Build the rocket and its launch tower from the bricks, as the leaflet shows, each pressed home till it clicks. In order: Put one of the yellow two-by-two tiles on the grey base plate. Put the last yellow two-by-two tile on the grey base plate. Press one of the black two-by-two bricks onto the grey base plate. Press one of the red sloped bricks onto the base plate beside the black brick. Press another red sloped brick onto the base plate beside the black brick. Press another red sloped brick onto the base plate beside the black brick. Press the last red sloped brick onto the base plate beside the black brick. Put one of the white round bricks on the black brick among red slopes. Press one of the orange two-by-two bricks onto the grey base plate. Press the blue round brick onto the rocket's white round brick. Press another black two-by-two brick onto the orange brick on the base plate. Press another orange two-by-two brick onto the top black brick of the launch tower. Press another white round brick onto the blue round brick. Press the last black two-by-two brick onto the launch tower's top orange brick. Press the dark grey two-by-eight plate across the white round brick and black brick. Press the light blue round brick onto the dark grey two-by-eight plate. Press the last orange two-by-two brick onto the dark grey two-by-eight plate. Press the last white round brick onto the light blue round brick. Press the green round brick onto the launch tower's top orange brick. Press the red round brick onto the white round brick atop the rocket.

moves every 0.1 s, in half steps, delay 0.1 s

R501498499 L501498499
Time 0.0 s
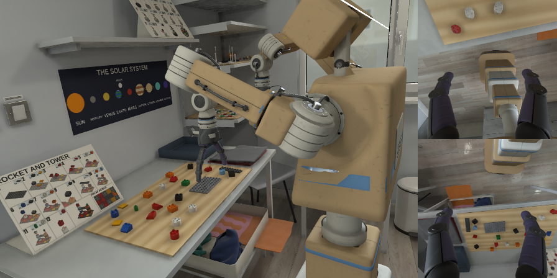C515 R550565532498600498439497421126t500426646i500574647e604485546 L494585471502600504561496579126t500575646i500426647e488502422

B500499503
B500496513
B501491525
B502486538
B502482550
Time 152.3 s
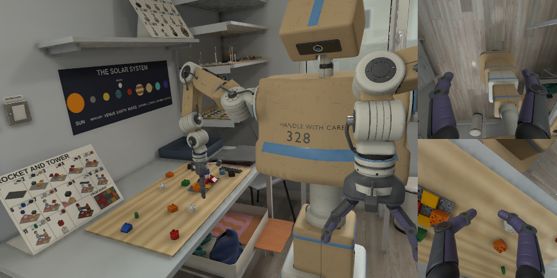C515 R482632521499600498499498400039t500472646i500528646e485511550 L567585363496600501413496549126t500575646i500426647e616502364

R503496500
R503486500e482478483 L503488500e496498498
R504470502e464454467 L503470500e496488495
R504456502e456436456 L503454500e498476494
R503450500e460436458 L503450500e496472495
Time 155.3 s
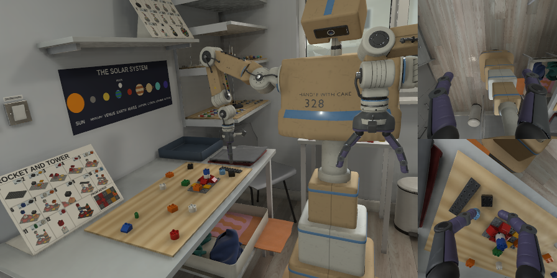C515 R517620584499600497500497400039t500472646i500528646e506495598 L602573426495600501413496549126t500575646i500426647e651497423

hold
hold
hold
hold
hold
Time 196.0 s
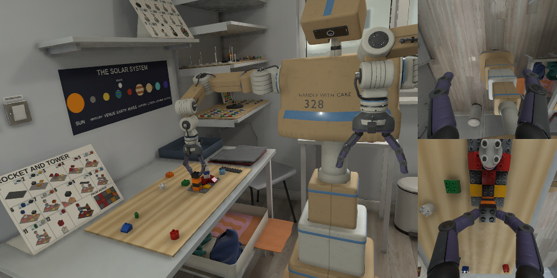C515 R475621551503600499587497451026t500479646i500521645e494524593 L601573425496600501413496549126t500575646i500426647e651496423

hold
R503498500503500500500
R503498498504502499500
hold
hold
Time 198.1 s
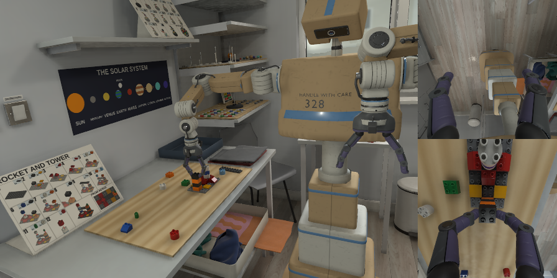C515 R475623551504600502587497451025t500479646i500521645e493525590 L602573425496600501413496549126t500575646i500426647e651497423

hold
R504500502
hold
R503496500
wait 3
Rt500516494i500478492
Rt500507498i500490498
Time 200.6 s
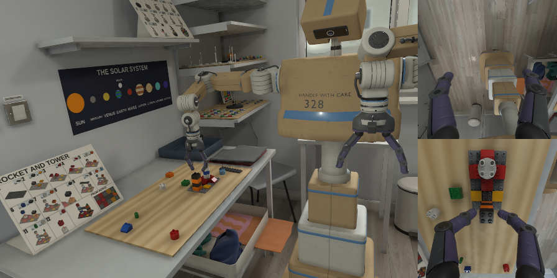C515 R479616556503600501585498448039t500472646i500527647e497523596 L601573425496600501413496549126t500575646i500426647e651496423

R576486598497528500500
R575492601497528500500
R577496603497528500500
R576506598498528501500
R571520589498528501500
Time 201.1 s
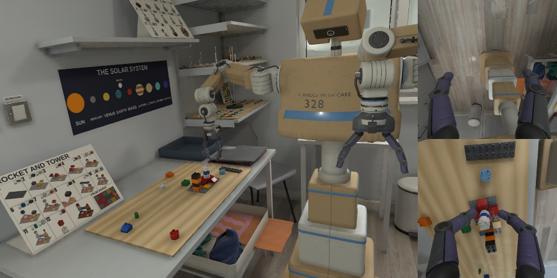C515 R500614584502600498568497427039t500472646i500527647e526512619 L602573425496600501413496549126t500575646i500426647e651497423

R548546559500522500500
R524568532500516500500
R509562511500510500500e480530497
R504540505e481518495
R504518502e486508495
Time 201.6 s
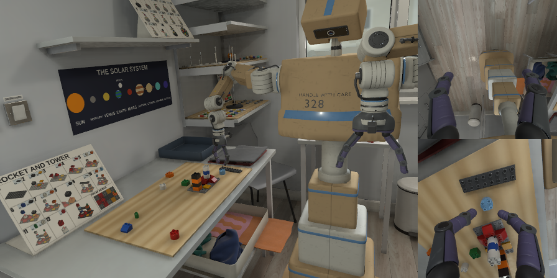C515 R506627592502600497558497419039t500472646i500527647e531517622 L601573425496600501413496549126t500575646i500426647e651497423

hold
hold
hold
R498518501500502500500
R497536502498504501500
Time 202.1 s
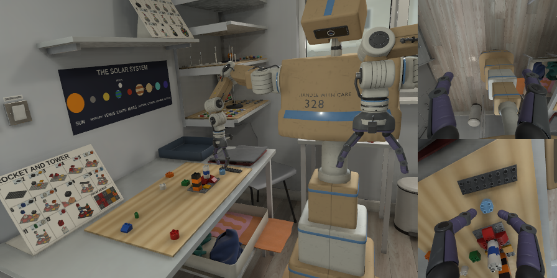C515 R506629592501600497558497419039t500472646i500527647e530517621 L602573425495600501413496549126t500575646i500426647e651497423

R498536504
R501526502
R503516500
R503510500
hold
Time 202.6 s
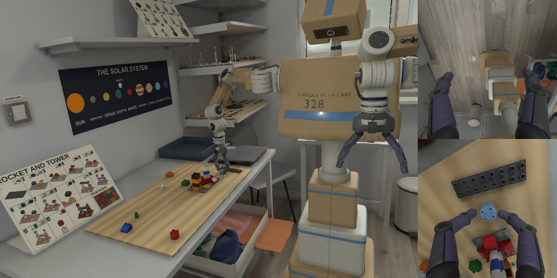C515 R505637593501600497557497418039t500472646i500527647e527523621 L602573425495600501413496549126t500575646i500426647e651497423

hold
R503498500
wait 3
Rt500512500i500488500
hold
Rt500512500i500488500
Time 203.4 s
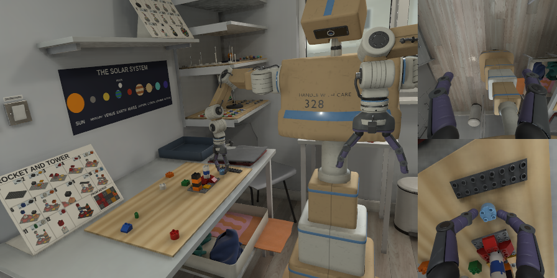C515 R505638592501600497557497418028t500478647i500522647e527524621 L602573425496600501413496549126t500575646i500426647e651497423

Rt500502498i500496498
R503498500502500499500t500505497i500491496
Rt500508496i500486494
Ri500487495
R500496500t500510497i500486496
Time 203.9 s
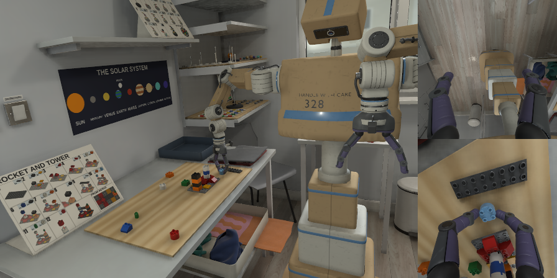C515 R505638592502600498557497418027t500478646i500521646e527524620 L602573425496600501413496549126t500575646i500426647e651497423

R490488503
R478484504
R475492504
R478504504
R490506503
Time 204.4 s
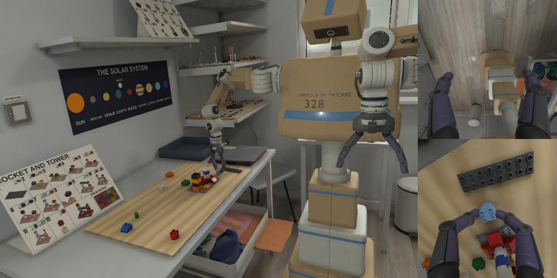C515 R500637593502600498557497418027t500479646i500522647e524523619 L602573425496600501413496549126t500575646i500426647e651497423

R498504501
hold
Rt500507498i500489497
Rt500502499i500496499
Rt500499500i500501500
Rt500497500i500503500
Rt500495500i500505500
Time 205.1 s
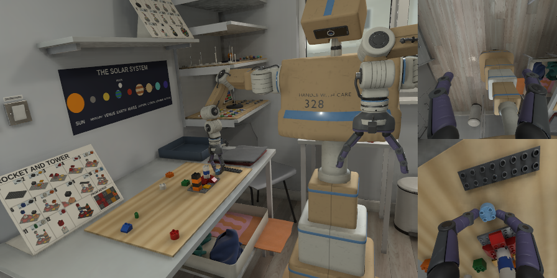C515 R500638593502600498557497418029t500477646i500522647e524524619 L602573425496600501413496549126t500575646i500426647e651497423

Rt500495500i500505500
Rt500497500i500503500
hold
hold
hold
R509482505501502502500e516494508
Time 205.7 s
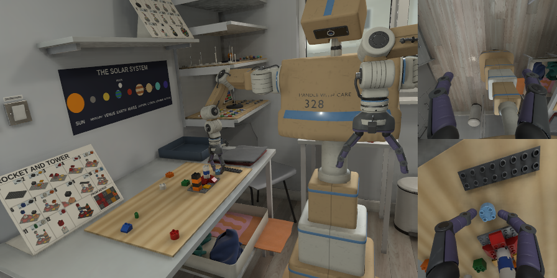C515 R500638593502600498557497418039t500472646i500528647e524524619 L602573425496600501413496549126t500575646i500426647e651497423

R519468508500508503500
R529470511498530501500
R533480513499554498500
R531486514500568500500e527488509
R531490514500572500500e519482505
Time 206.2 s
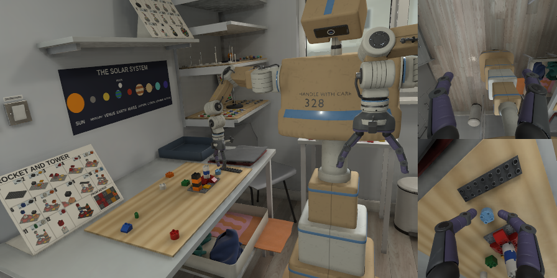C515 R506632596500600497527497404039t500472646i500528647e532520622 L602573425496600501413496549126t500575646i500426647e651496423

R531492514500574500500e507474499
R530492512498574501500e495466494
R531494511498574501500e495468494
R530496512498572501500e499476496
R530502512500566500500e498484497
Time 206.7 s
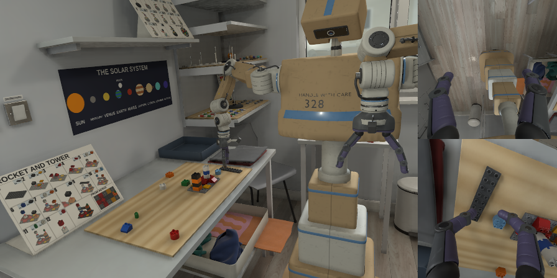C515 R512631599498600498462497408039t500472646i500528647e533513622 L602573425496600501413496549126t500575646i500426647e651497423

R526508510500554500500e500496500
R519514508500534500500e502506503
R509516505498516501500
R504510502
hold
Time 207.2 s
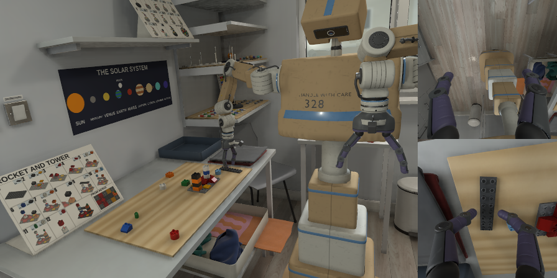C515 R515635601497600498438497422039t500472646i500528647e533514622 L602573425496600501413496549126t500575646i500426647e651497423

R503498500500500500500
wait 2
Rt500494502i500506501
Rt500480504i500521503
Rt500466503i500536502
Rt500463498i500538498
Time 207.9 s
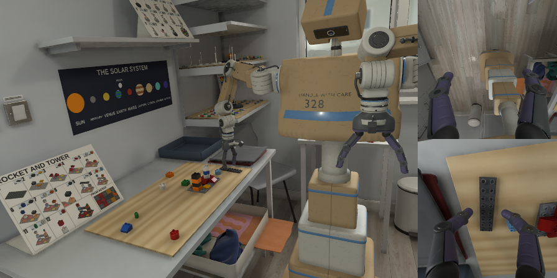C515 R515635601497600498438497422066t500458650i500541650e533514622 L602573425496600501413496549126t500575646i500426647e651497423

Rt500475496i500527496
Rt500487496
hold
hold
hold
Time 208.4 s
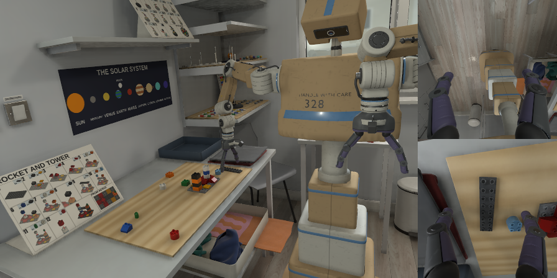C515 R515635601497600498438497422126t500426646i500574647e533514622 L602573425496600501413496549126t500575646i500426647e651497423

Rt500505500i500494500
Rt500513500i500488500
Rt500512500i500489500
Rt500510500i500490500
Rt500506500i500489500
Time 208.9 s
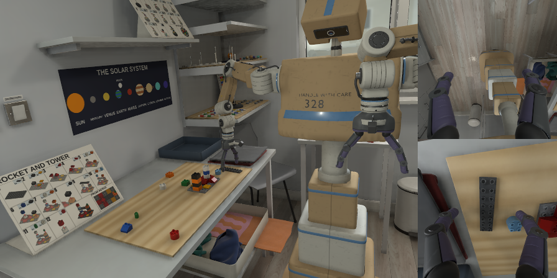C515 R515635601497600498438497422105t500439646i500561647e533514622 L602573425496600501413496549126t500575646i500426647e651497423

Rt500505500i500489500
Rt500505500i500490500
Rt500506500i500489498
Rt500507500i500489494
Rt500508500i500488489
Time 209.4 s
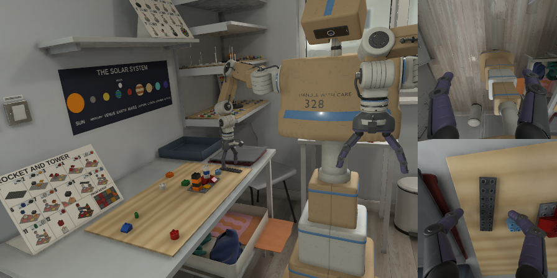C515 R515635601497600498438497422081t500448646i500545646e533514622 L602573425496600501413496549126t500575646i500426647e651497423

Rt500508498i500488486
Rt500508495i500489490
Rt500508492i500497495
Rt500509489i500498498
Rt500511489i500498499
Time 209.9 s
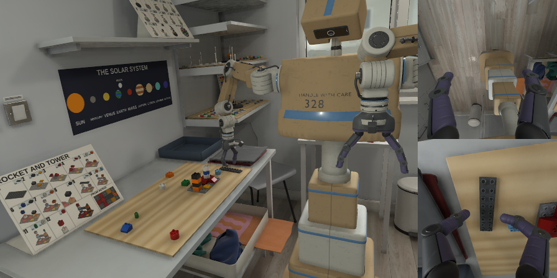C515 R515635601497600498438497422052t500461640i500530631e533514622 L602573425496600501413496549126t500575646i500426647e651497423

Rt500508494i500498499
Rt500501503i500494498
Rt500493505i500499500
Rt500499498
Rt500503494
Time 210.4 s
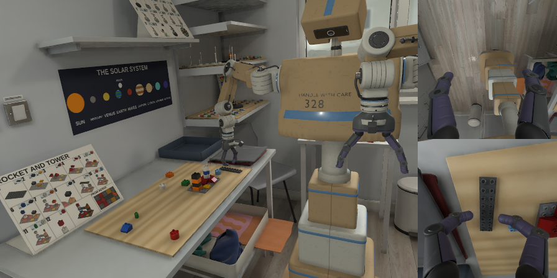C515 R515635601497600498438497422044t500465636i500526630e533514622 L602573425496600501413496549126t500575646i500426647e651497423

Rt500505495
Rt500503498
Rt500502499i500496499
Ri500501500
Rt500501500i500501500
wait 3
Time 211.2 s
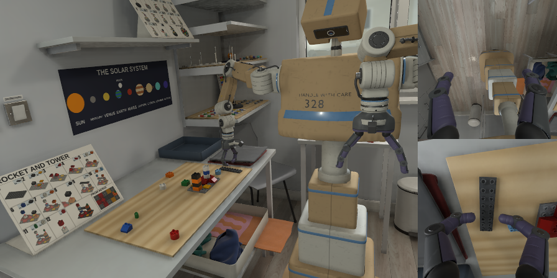C515 R515635601497600498438497422039t500472630i500527630e533514622 L602573425496600501413496549126t500575646i500426647e651497423

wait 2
R504518502
R504536505
R502538503
R501526502
R503514500
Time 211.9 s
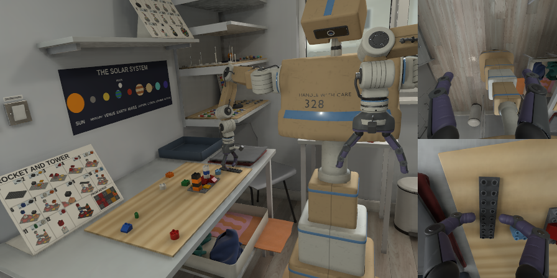C515 R515642601497600498438497422039t500472630i500527630e532519622 L602573425496600501413496549126t500575646i500426647e651497423

R504508499e504514502
Re504510502
R503500500
hold
R501500502
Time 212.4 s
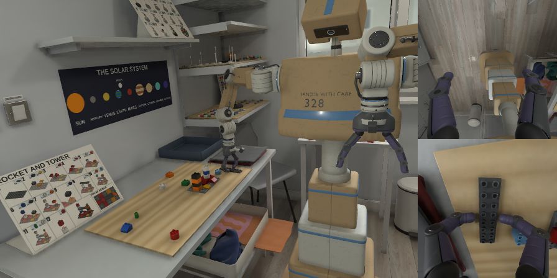C515 R516644601497600498438497422039t500472630i500527630e533522623 L602573425496600501413496549126t500575646i500426647e651496423

Rt500505500i500495500
hold
hold
Rt500502500i500495500
Rt500502500
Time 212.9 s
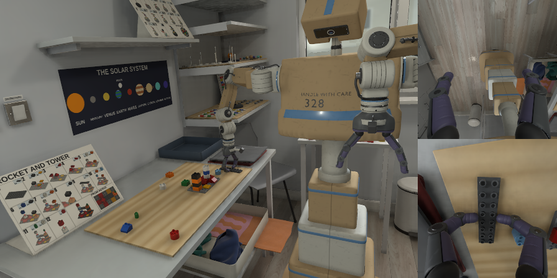C515 R516644601497600498438497422029t500476630i500522630e532522623 L602573425496600501413496549126t500575646i500426647e651496423

Rt500498500i500500501
Rt500500499i500498499
R503498500i500497498
Rt500503499i500496498
Ri500496499
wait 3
Rt500503500
hold
hold
R503484500
R503466500500498500500e504476499
R501442502500488500500i500496499e509448498
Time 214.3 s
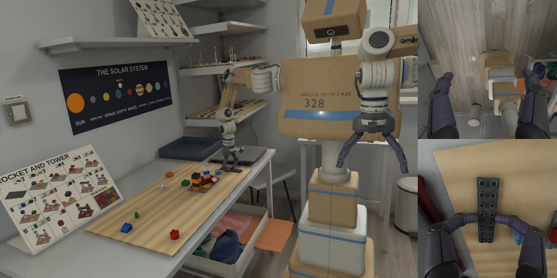C515 R516643601497600498438497422026t500478630i500520630e533521623 L602573425496600501413496549126t500575646i500426647e651496423

R501424502500474500500e499424488
R501408502500456500500e480396470
R496406495500442500500t500503499i500496499e466386453
R483418478500434500500e458404446
R468440459500432500500
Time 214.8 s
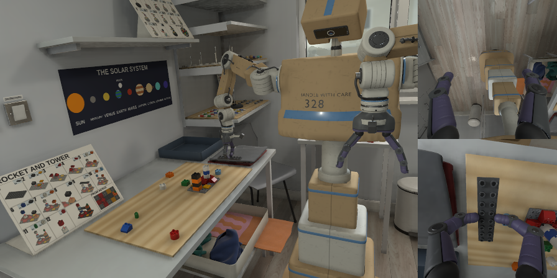C515 R516624601498600498462498407025t500478630i500520630e530500617 L602573425496600501413496549126t500575646i500426647e651497423

R456466446498432501500
R449486441498432501500
R447498438498434501500
R448500439500434500500
R447500438500432500500
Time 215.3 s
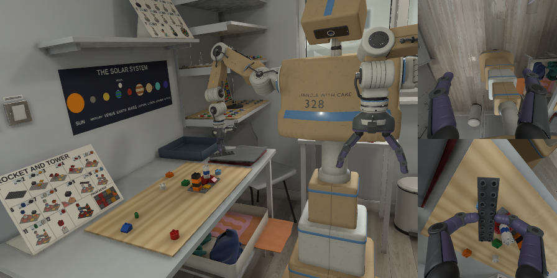C515 R505616588500600497520497402025t500478630i500520631e519494608 L602573425496600501413496549126t500575646i500426647e651497423

R447500438498434501500
R444500434498434501500
R442500431498434501500
R441500434500442503500
R443502436500448503500
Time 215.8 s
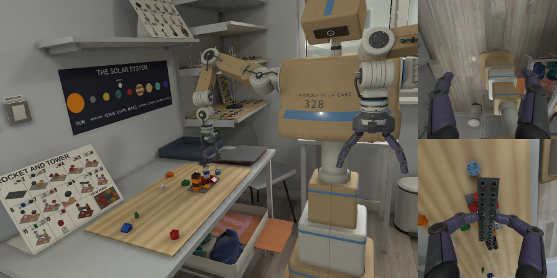C515 R491617572502600497572497431025t500478630i500520631e506500600 L602573425495600501413496549126t500575646i500426647e651497423

R458504452501468502500
R476508468500486500500
R490504487
R499500496
hold
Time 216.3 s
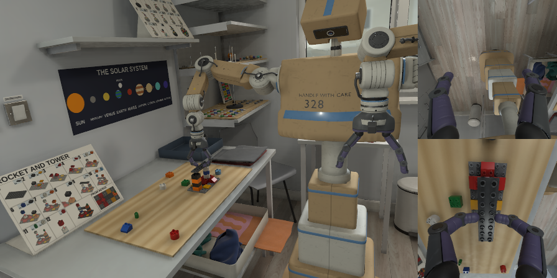C515 R481619561503600497587496451025t500478630i500520631e499507595 L602573425496600501413496549126t500575646i500426647e651497423

hold
R501500502
R501502502501500502500
R502502503
R504502502
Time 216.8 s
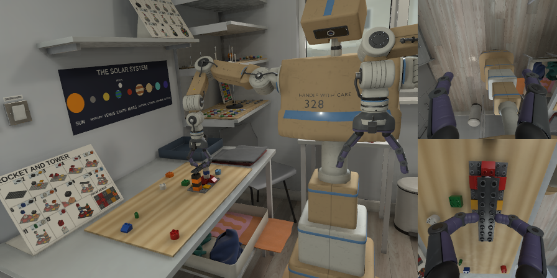C515 R481619561502600497587497451025t500478630i500520631e498508595 L602573425496600501413496549126t500575646i500426647e651497423

hold
hold
hold
R503498500500498500500
R503502500
R503502500
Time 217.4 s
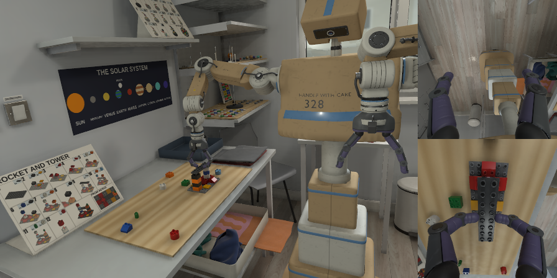C515 R481620561502600498588497452025t500478630i500520631e498508595 L602573425496600501413496549126t500575646i500426647e651497423

R503502500
R503502500
hold
R503500500
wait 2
R503496500
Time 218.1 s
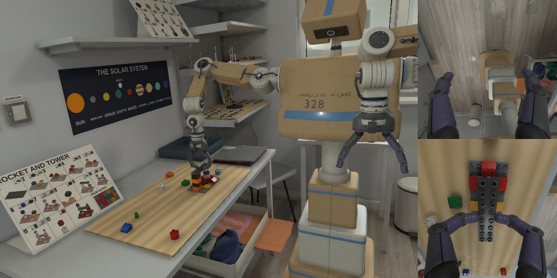C515 R481621561502600498588497452025t500478630i500520631e498509594 L602573425496600501413496549126t500575646i500426647e651497423

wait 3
Rt500502499i500497499
Rt500501500i500499500
Rt500498500i500502500
Rt500496500i500504500
Rt500494500i500507500
Rt500496500i500506500
hold
